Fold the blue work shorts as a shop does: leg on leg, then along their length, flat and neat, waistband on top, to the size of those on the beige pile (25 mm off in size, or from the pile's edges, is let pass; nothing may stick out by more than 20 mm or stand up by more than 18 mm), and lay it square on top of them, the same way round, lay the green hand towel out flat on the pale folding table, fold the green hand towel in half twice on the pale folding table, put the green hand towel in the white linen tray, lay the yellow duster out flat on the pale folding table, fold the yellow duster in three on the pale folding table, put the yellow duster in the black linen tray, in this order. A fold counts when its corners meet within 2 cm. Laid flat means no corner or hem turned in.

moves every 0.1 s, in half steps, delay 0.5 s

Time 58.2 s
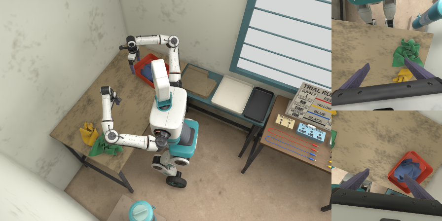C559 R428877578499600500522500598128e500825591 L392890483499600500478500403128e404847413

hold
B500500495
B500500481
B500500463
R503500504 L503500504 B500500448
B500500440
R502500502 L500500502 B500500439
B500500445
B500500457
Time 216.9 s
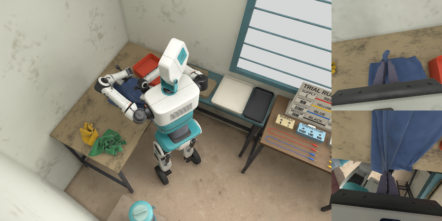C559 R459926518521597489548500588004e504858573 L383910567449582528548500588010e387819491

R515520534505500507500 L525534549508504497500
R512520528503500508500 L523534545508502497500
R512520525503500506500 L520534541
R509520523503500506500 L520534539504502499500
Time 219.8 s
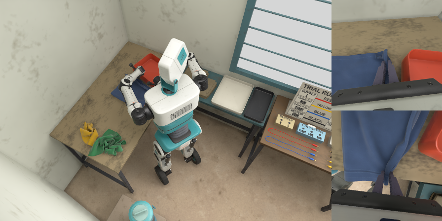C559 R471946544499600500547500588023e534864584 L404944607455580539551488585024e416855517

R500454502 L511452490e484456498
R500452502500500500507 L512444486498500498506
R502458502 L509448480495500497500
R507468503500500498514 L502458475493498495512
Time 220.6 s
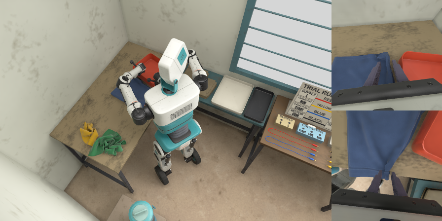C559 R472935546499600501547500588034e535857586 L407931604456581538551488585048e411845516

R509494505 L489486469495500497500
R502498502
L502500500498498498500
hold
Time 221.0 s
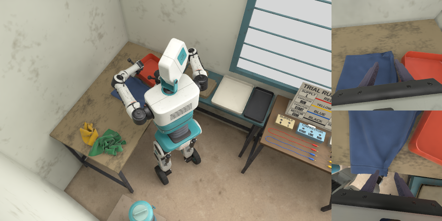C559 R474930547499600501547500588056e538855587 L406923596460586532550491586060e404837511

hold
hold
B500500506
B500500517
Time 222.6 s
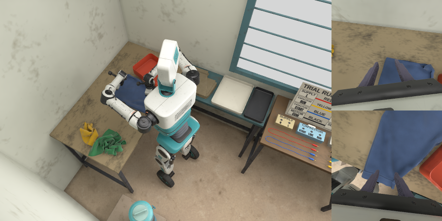C559 R450929534499600500515500599056e498854592 L368921552454587516518492598060e392835472

B500500557
B500500547
L500500502 B500500537
R500500502 B500500526
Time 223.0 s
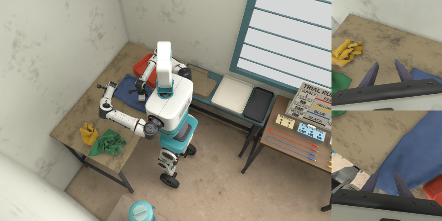C559 R437929520499600500492500600056e470854587 L353921519452587505495491600060e394835447

B500500514
R500500502500502500500 L503500504 B497500500
B488500484
R502500502500500500500 B476501468
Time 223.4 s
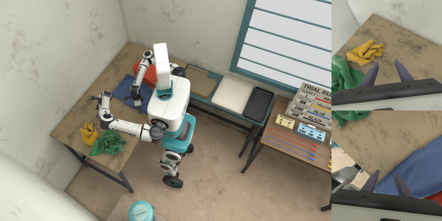C559 R430929509499600500477500597056e453854581 L347921496451587498481491598060e399835431

R506498501 L504496501 B463502453
L504496501 B454502442
L502498502 B448503434
B446503431
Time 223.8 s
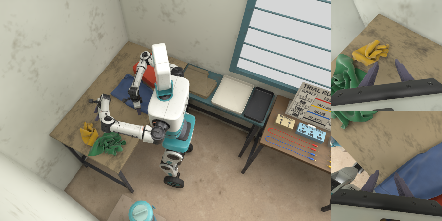C559 R431930509500600500478500597056e454854580 L348922496452588498480492598060e401835430

R500500500 L500500500500502500500 B447503432
B452503438
B460503448
B470502461
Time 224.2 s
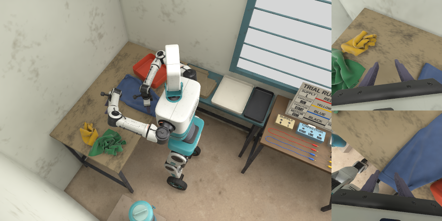C559 R457929514500600500494500600056e491854581 L373922515452587506496492600060e414835442

L496502499 B482500476
R496500501 L496502499
L496502499500498500500
L496504499
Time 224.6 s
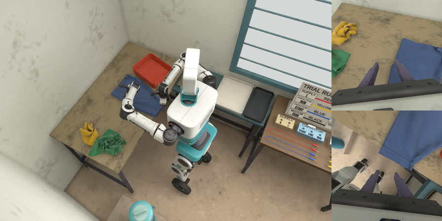C559 R484929514499600500511500599056e524854576 L402921530453587514514492599060e427835450

hold
hold
hold
hold
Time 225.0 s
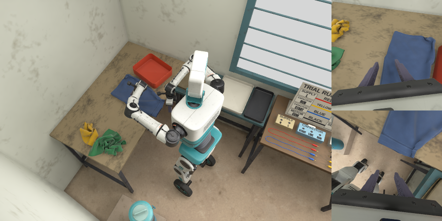C559 R493929513499600500517500599056e541854571 L411921533454587516520492598060e434835453

R501504508507490505500
R502508514514480510504
R503508518518474511500
R503508518518474513500
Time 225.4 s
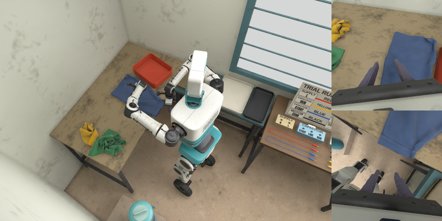C559 R493929513499600500517500599056e541854571 L411922533454587516519492598060e434835453

R503508518518476513500
R503508518516476512500
R503508518516474512500
R502508516518476513500
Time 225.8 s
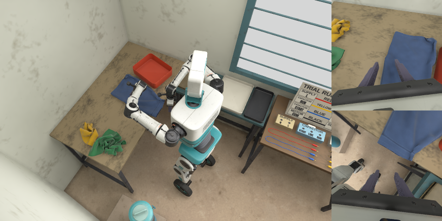C559 R493931516493599508505492600060e541854571 L411922533454587516519492598060e434835453

R500508516518476513503
R500508514518476511500
R502508514516476512500
R502508514516474512500
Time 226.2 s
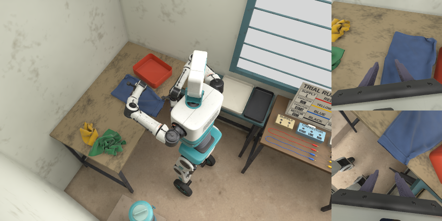C559 R493932520481596518487479597060e543853572 L411922533454587516519492598060e434835453

R502508516518474511503e511498504
R500508516518476511500
R500506514516476514500
R502506514516476514500
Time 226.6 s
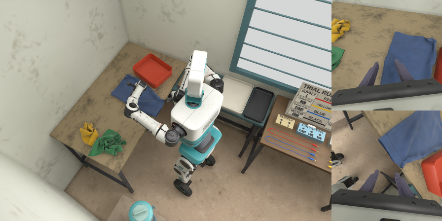C559 R494934523468591526473465589060e544854572 L411922533454587516519492598060e434835453

R502506514518476511500e523514507
R500506512518476511503e538524509
R502506512516476512500e550528509
R502506512516474514500e556524508
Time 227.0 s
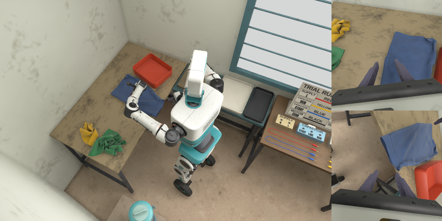C559 R494935526454584530461451577063e547854573 L411922533454587516519492598060e434835453

R502506512518474513500e560522507
R502504512518476513497e563518505
R502506512516476512500e565516502
R502506512516476512500e567512502
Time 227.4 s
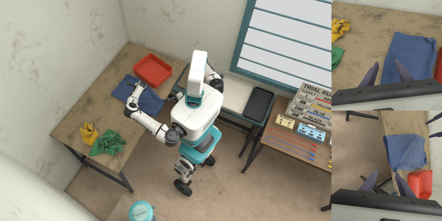C559 R494937529441575531453438562063e555859575 L411922533454587516519492598060e434835453

R501504510516474514500e569508500
R503504508516476512500e564502496
R503504506511486506500
hold
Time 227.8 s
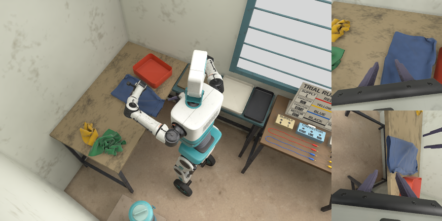C559 R494938531429565528449426544063e568863576 L411922533454587516519492598060e434835453

hold
hold
R496500503 L513504492495512507500
R492502503498500500505e510504499 L526508484490524512505
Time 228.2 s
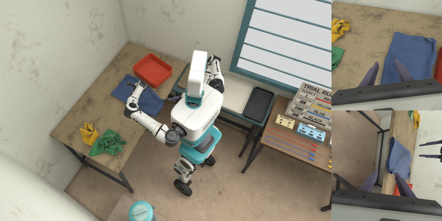C559 R495939533421556523449418527063e580864575 L411921533454587516519492598060e434835453

R492502503 L532510483486528514500
R492502503500500498500e508506499 L530508483486526514500
R490500503500500498496 L532508483486526514500
R492502501e508504499 L532510481486528514500
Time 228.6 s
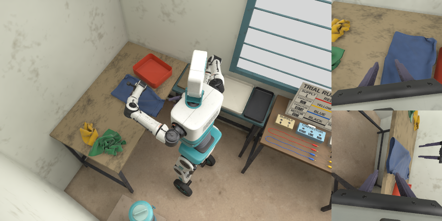C559 R495939533421556523449418527063e580864576 L412922533453587517523494597060e434835453

R490500501 L532510483486528514500
R492502503500500498508e506506497 L532510483486528514500
R490502503 L532510483486528514500
R492502503e506506499 L532510483486526514500
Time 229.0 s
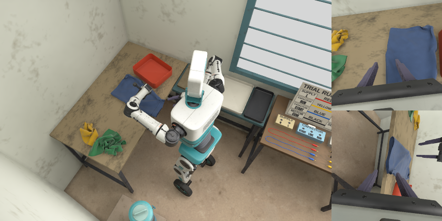C559 R493939534421557522449419528068e582865575 L419924529447583518542507590065e434833454

R492502501498500498500 L532510483486526514500
R492502501 L532510483486528514500
R490500501 L530510483486528514500
R490502503500500498500 L530510483488526514504
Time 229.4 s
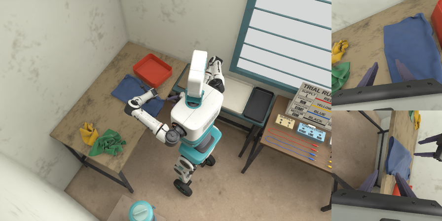C559 R491940534422558522448419528065e582866575 L426926525443579522559521578065e436831455

R490502503 L532510483488526514500
R490500503500500498505 L532510483486528514500
R492500503 L534510485486528514500
R492502501500500500503 L534510485486528514500
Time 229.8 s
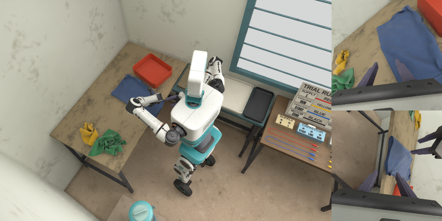C559 R489940535422559521447420529066e582867575 L432928521439575527571536561065e439830458

R492502501 L534510485486526514500
R492502503498500498500 L532510485486526514500
R492502503 L532510485486528514500e508514511
R492502503500500498500 L534510485486528512500e501524506
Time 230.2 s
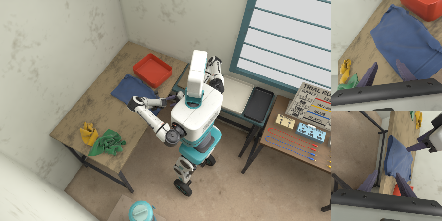C559 R487940536423560521446421529066e580866575 L439930518437571532577549542069e442829462

R490500501 L534510485486526514500
R490500503500500498500 L534512485486526514504e508520511
R492502503 L534512485488528514500e501528504
R492502503 L534510483488528514500e501528504
